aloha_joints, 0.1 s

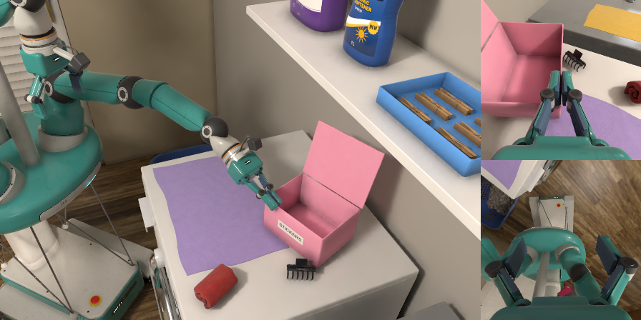R joints -33 22 57 -18 111 27, 425 -112 1197, 0 0 -100, 0 -100 0, 96. L joints -10 73 30 9 17 149, 864 21 965, 84 -36 -40, -39 -92 1, 2. Torso joints 468. Camera 1069 -619 1665, -31 69 -65, 91 41 0
[-0.181, 1.276, 0.515, 0.151, 0.302, 2.605, 0.02, -0.569, 0.385, 0.990, -0.315, 1.944, 0.480, 1.00, 0.468]

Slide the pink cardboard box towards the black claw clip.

[-0.204, 1.308, 0.464, 0.043, 0.309, 2.720, 0.00, -0.569, 0.384, 0.991, -0.315, 1.943, 0.480, 1.00, 0.468]
